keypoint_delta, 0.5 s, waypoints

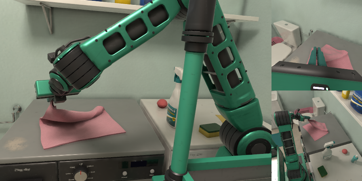R -300 263 719, -47 51 72, 84 0 54, 6. Camera 1266, 2 28 96, 100 -7 0

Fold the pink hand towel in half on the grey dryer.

R502521474495486507504486511
